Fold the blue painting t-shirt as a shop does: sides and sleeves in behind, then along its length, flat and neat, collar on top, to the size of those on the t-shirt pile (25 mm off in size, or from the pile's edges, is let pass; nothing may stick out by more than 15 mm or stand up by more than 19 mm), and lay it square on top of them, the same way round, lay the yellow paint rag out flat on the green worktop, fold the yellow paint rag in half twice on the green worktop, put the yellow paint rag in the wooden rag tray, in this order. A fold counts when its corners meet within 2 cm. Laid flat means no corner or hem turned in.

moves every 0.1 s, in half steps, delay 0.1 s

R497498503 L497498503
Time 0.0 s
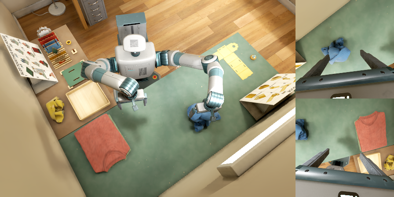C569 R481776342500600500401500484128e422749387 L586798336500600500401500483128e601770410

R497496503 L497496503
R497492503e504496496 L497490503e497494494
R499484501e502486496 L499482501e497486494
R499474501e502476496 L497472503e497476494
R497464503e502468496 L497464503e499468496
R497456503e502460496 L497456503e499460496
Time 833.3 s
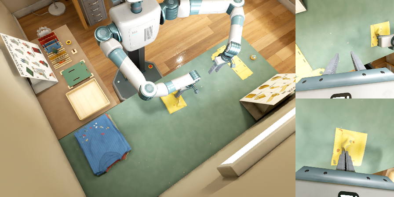C569 R559858389470594485416466457003e502778368 L622823424484598493409483462050e646754513

hold
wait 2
R494494497500502500500
R490490493500504500500
R488488490500506500500
R488488490500506500500
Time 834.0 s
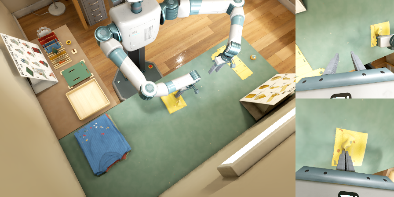C569 R559858389470594485416466458003e501778368 L622823424484598493409483462050e646754513

R492494491500506500500
R495502494
R496508496500504500500
R496510496
R496506496500502500500
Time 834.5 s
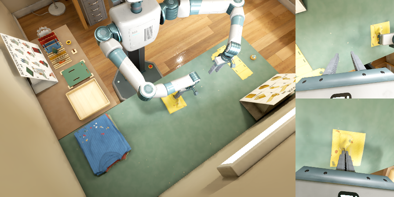C569 R558858387469594486414466461003e500778367 L622823424484598493409483462050e646754513

R496502498
hold
hold
R490486498500498497500
R483474497503494494500
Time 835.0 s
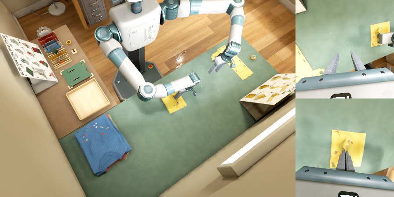C569 R557858387469594486414466461003e499778366 L622823424484598493409483462050e646754513

R475462493504492493500
R469458490504492493500e464472468
R465456489505494490500
R462456486505496490500
R458458482506500489500
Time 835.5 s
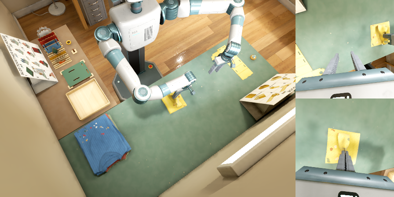C569 R551850385477596487414474456003e490773359 L622823424484598493409483462050e646754513

R455460479506500489500
R451460477506500489500
R448460480506500489500
R444464478508500488500
R441468475510500485500
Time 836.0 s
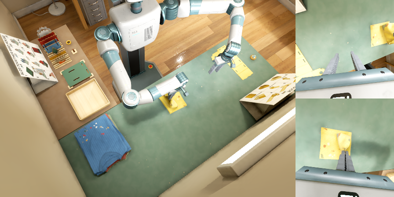C569 R541842380486599492412483455003e474769350 L622823424484598493409483462050e646754513

R439476472510500485500
R440484474509500483500
R446494477508500488500
R453504479505500490500e426504485
R458514482504500493500
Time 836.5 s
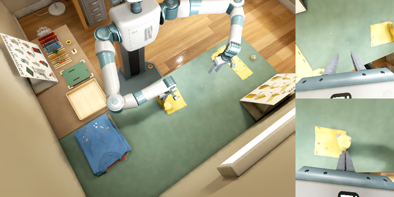C569 R530839374496600498411496454003e453770344 L622822424484598493409483462050e646754513

R462520483
R471520486503500494500
R479518489
R492512497501500499500
R505508506498500504500
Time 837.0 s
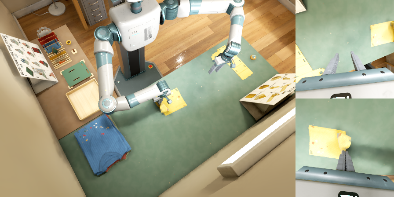C569 R524843371499600500411499454003e445772343 L622823424484598493409483462050e646754513

R521504511497500506500
R533502515496500507500
R536502515494500508500
R538502517493500510500
R536504518494500511500
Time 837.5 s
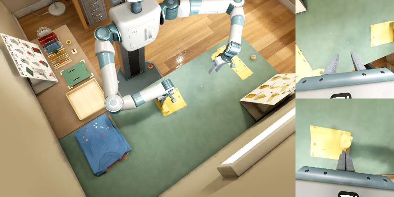C569 R531844374493600497411492454003e456772345 L622823424484598493409483462050e646754513

R536506518494500511500
R536508518494500511500
R538510520493500510500
R536512518493500510500
R533514518493500510500
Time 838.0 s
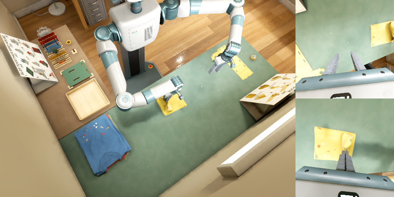C569 R539846378485599492412483455003e472772350 L622823424484598493409483462050e646754513

R532518517495500510500
R530520518495500510500
R530520518495500510500
R530520518494500508500e560504532
R528518515494500508500
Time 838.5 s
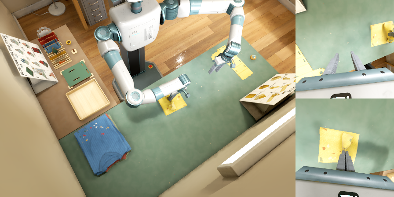C569 R547851382476596488414474456003e485774356 L622823424484598493409483462050e646754513

R525514512
R521512511496500504500
R518514511496500504500
R518514511497500506500
R518512511497500506500
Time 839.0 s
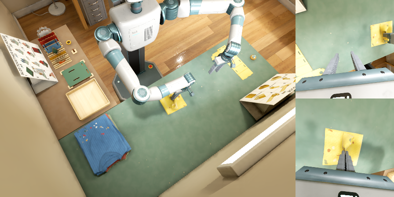C569 R552854384473595486415469457003e493776361 L622823424484598493409483462050e646754513

R518512511
R517512509497500503500
R511508506
R504502504499500501500
hold
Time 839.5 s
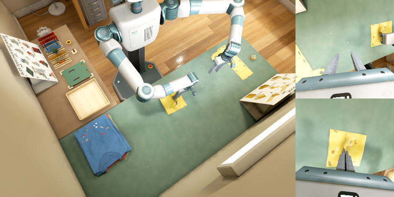C569 R555857385470594485416466457003e498777365 L622823424484598493409483462050e646754513

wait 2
R501500501
R504502502
R507504504
R507504504
R507504504
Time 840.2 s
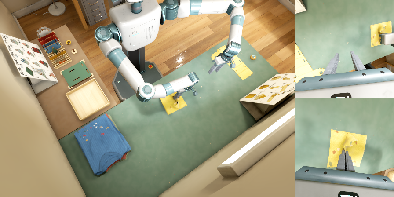C569 R557857386470594485416466457003e499777366 L622823424484598493409483462050e646754513

R508504503500500500514
R507502504502500496506
R507500504505500490500
R506498503506500486500
R506498503508500485512
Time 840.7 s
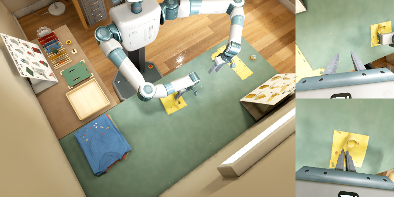C569 R559858386473595486415469457007e498778365 L622823424484598493409483462050e646754513

R504498504508500485500
R507498507508500485517
R505498506508500485500
R505496506508500485507
R505496506509500486500
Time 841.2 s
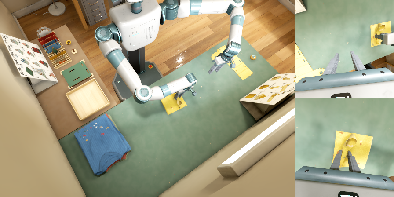C569 R560858387484598491413481455033e492780362 L622823424484598493409483462050e646754513

R505496506508500488500
R511498509506500489500
R517498512
R522498515503500494500
R525498515e521498513
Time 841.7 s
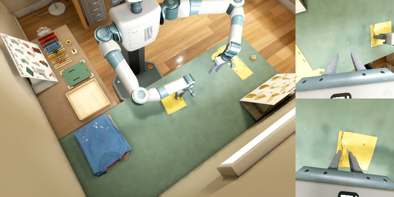C569 R563858389491600496411490455033e491781361 L622823424484598493409483462050e646754513

R525498515502500496500
R524498514502500496500
R524498514502500496500
R524498514502500496500
R524498514502500496500
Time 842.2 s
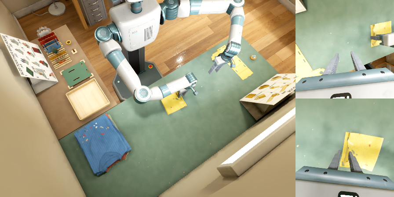C569 R569858392494600497411493455033e494781363 L622823424484598493409483462050e646754513

R522498515502500496500
R522498515502500496500
R521496513502500496500
R515478510502500496500
R508458506503500494500
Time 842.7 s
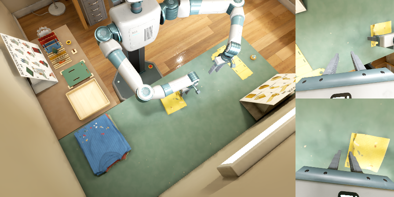C569 R574858395496600498411496455033e497782366 L622823424484598493409483462050e646754513

R503442503503500494500
R499438499503500494506
R489442494e486466483
R476444486500500497507
R468448483
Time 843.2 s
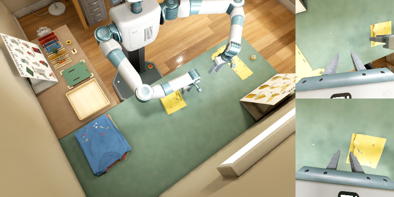C569 R575846394500600500411500454044e495775362 L622823424484598493409483462050e646754513

R464450485500500500506
R464448485
R467450485
R476464489
R486482494
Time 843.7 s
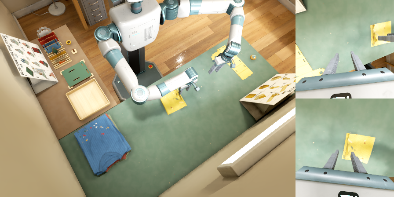C569 R568836391501600500411500454050e489769357 L622823424484598493409483462050e646754513

R494494500
hold
hold
R491512508500500500488
R484528515500500500475
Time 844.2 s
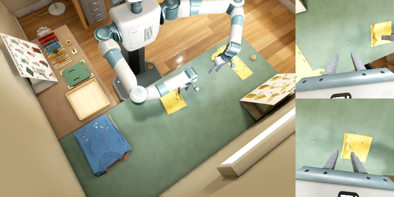C569 R567835391500600500411500454042e488769357 L622823424484598493409483462050e646754513

R478540520
R477542522500500500488
R475540523
R475540526500500500487
R476540525
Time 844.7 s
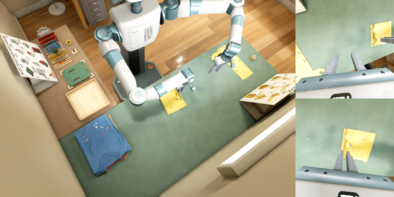C569 R562844395500600500411500455000e486776357 L622823424484598493409483462050e646754513

R476540525
R478540520e493522501
R481536518
R483536514
R484534512
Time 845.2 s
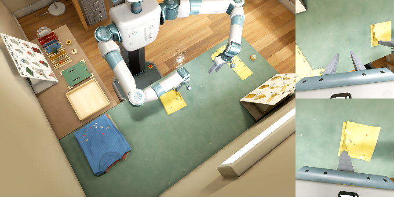C569 R558853399500600500411500454000e485781357 L622823424484598493409483462050e646754513

R488530508
R493524504
R497522503
R499522501
R499522501
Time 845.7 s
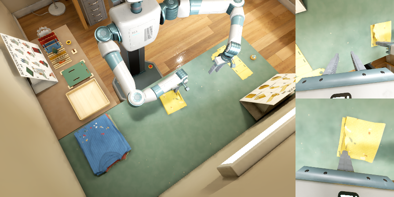C569 R557859400500600500411500454000e484785358 L622823424484598493409483462050e646754513

R497518500
R497512500
hold
R498500504
R500498508
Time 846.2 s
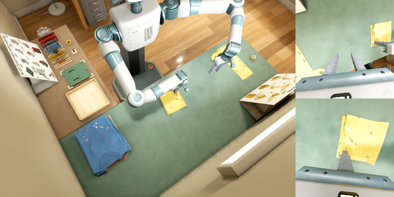C569 R557862400500600500411500455000e484786358 L622823424484598493409483462050e646754513

R501498513
R501498513
R501500513
R501500513
R501500513
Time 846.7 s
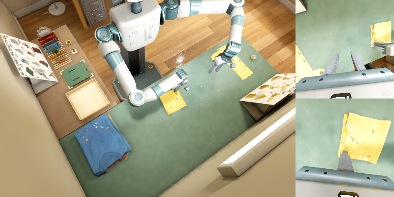C569 R558862403500600500411500455000e485787359 L622823424484598493409483462050e646754513

R500498511
R500498511
R500498511
R502498511
R502498511
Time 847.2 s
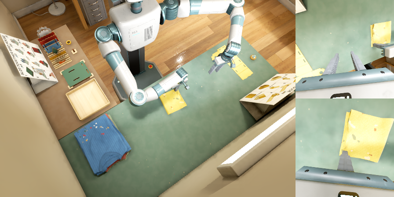C569 R559862405500600500411500455000e487787360 L622823424484598493409483462050e646754513

hold
R500496506
R497484503
R497470503
R499460501
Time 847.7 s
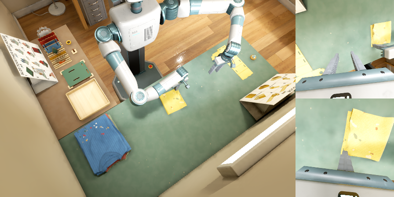C569 R559860406500600500411500455000e488786361 L622823424484598493409483462050e646754513

R499456499500500500514
R505452487500500500510
R512448472500500500520e502460490
R516444461
R517442457500500500515
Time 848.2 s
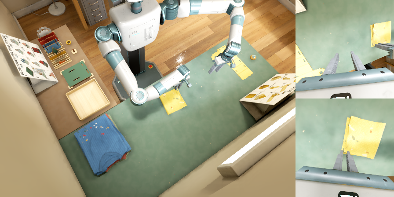C569 R561850402500600500411500454020e488779359 L622823424484598493409483462050e646754513

R516440455
R516442458
R509458472
R503478486
hold
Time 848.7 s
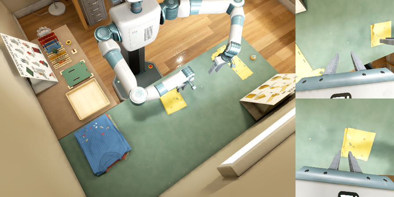C569 R564840395500600500411500454030e488773357 L622823424484598493409483462050e646754513

hold
R497498500
hold
R499508499500500500504
R500524494
R500542492500500500503
R500550489
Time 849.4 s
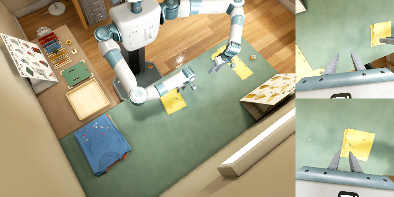C569 R564842394500600500411500455037e488775358 L622823424484598493409483462050e646754513

R500552489499500499503
R500552489
R500550492
R500548494
R499542499
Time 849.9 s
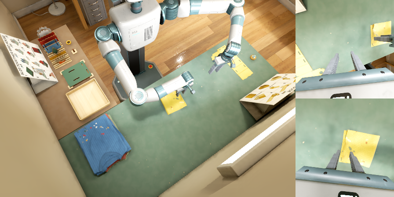C569 R565854392500600500411500455040e487782359 L622823424484598493409483462050e646754513

R497532500
R497522503e503510503
R499518501501500499500
R499512501
hold
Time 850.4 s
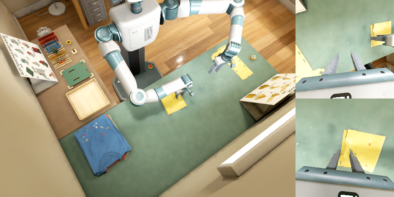C569 R565860392500600500411500454040e487785359 L622823424484598493409483462050e646754513

R496502501500500500495
R494500500
R493500498500500500490
hold
R493498498500500500495
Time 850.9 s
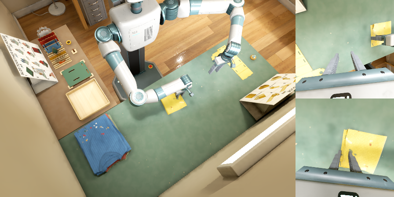C569 R565861392500600500411500454030e486785359 L622823424484598493409483462050e646754513

R493498498
R493498498500500500495
R493498498
R493498498500500500495
R493498498
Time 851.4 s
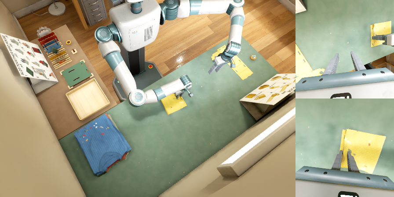C569 R564861391500600500411500454015e485785359 L622823424484598493409483462050e646754513

R493498498500500500495
R493498498
R493498498500500500497
R493498498
R493498498499500499495
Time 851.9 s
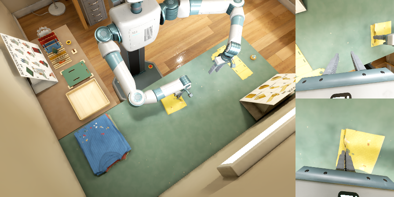C569 R563861390500600501411500454003e484785358 L622823424484598493409483462050e646754513

R493498498
R493498498
R494498500500500500500
hold
hold
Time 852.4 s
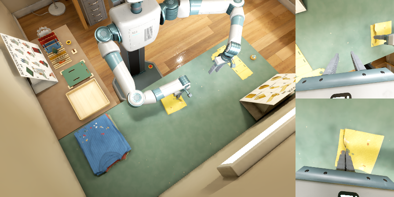C569 R562861390500600500411500454002e483785358 L622823424484598493409483462050e646754513

R499494501
R499492501
R500492503
R501494504
R504496507
R504498507
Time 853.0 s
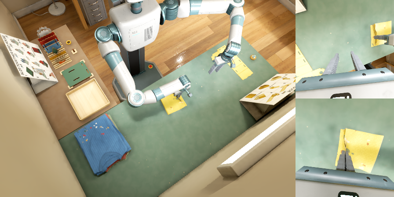C569 R562860391500600500411500454002e484785358 L622823424484598493409483462050e646754513

R505498509
R505498509
R505498509
R504498507
R503498506
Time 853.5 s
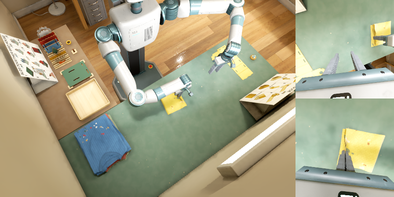C569 R564860392500600500411500454002e486785359 L622823424484598493409483462050e646754513

hold
hold
hold
R500498503
R503498503500500500514
R504498504500500500507
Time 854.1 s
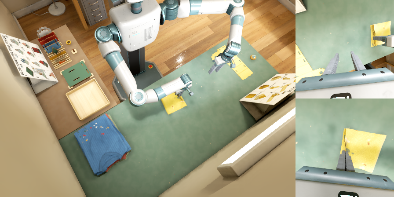C569 R564860393500600500411500454002e487785359 L622823424484598493409483462050e646754513

R507498504500500500514
R508498506
R508498506500500500522
R508498506
R508498506
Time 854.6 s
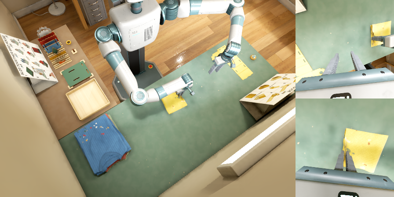C569 R566860394500600500411500454009e489785361 L622823424484598493409483462050e646754513

R512500508
R514500509
R517500509
R518500511
R518500513
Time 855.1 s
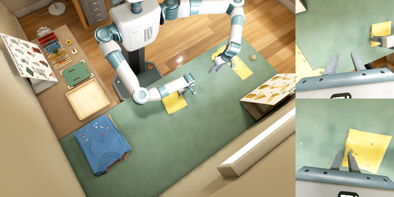C569 R570861395500600500411500454024e492785363 L622823424484598493409483462050e646754513

R518498513
R518498511
R518498511e522494515
R519498512
R518496511
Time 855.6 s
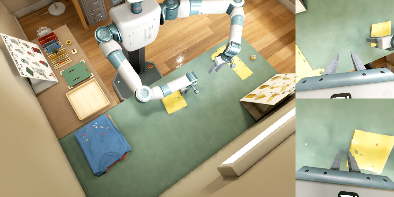C569 R574861397500600500411500454024e496785366 L622823424484598493409483462050e646754513

R511480509
R504462504
R500448503
R494446503500500500494
R480460502
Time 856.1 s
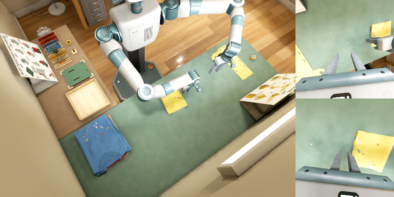C569 R577855399500600500411500454020e498781366 L622823424484598493409483462050e646754513

R462478500500500500494
R448492500
R442496499501500499496
R442496499
R445498499500500500494e464498476
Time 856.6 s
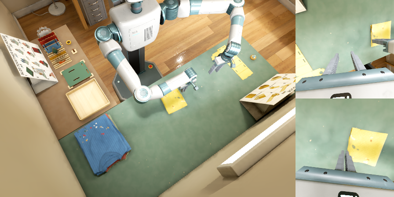C569 R568851399501600500411501454007e490781361 L622823424484598493409483462050e646754513

R445498499
R446500498
R458512499
R470528500
R480542502
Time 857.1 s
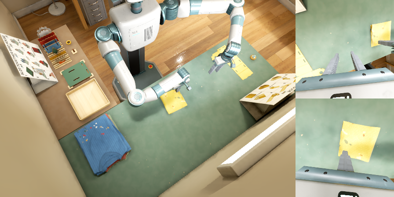C569 R558852398501600500411501454000e483782357 L622823424484598493409483462050e646754513

R486544505
R493536507
R498524510
R504516510
R505510512
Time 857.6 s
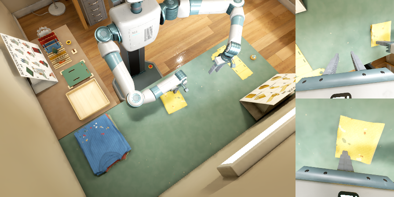C569 R556860399500600500411500454000e483786358 L622823424484598493409483462050e646754513

R507508513
R505504514
R505500514
R505498514
R505498514
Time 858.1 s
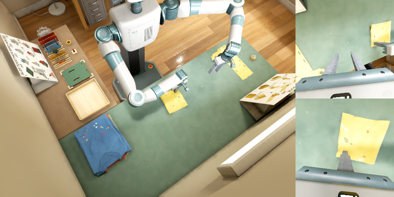C569 R558862402500600500411500454000e485787359 L622823424484598493409483462050e646754513

R505498514
R504498513
R504498513
R504500513
R505500514
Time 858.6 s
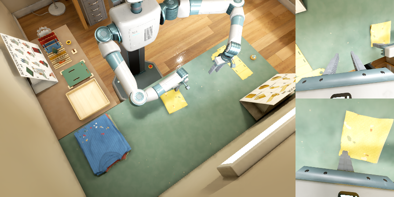C569 R560862405500600500411500454000e487788361 L622823424484598493409483462050e646754513

hold
R501496507
R497484503
R497468503
R499458501
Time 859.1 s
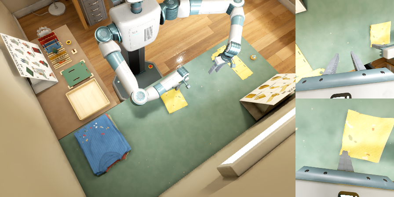C569 R560861407500600500411500454000e488787361 L622823424484598493409483462050e646754513

R499456499500500500514e506470495
R502454487500500500510
R507448472500500500506
R510442461
R513440455500500500510
